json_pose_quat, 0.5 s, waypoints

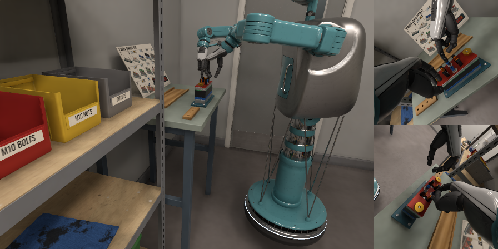R 556 -79 990, -1 -12 -99, 16 98 -12, 0, tips 32 78 95, 29 110 122, 6 40 64. L 494 50 1004, -1 0 -100, -99 16 1, 12, tips 15 -33 124, 24 -60 125, 6 -60 125. Base. Camera 473 1230 1210, 11 -92 -37, -99 -13 3
{"right": {"position": [0.556, -0.079, 0.990], "rotation": [0.001, -0.081, -0.995, 0.058], "gripper": 0.000, "thumb": [0.032, 0.078, 0.095], "index": [0.029, 0.110, 0.122], "middle": [0.006, 0.040, 0.064]}, "left": {"position": [0.494, 0.050, 1.004], "rotation": [0.003, 0.649, -0.761, -0.004], "gripper": 0.012, "thumb": [0.015, -0.033, 0.124], "index": [0.024, -0.060, 0.125], "middle": [0.006, -0.060, 0.125]}, "base": [0.000, 0.000, 0.000]}

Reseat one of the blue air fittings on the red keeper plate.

{"right": {"position": [0.557, -0.081, 0.982], "index": [0.029, 0.110, 0.121], "middle": [0.006, 0.039, 0.065]}, "left": {"thumb": [0.015, -0.034, 0.124]}}
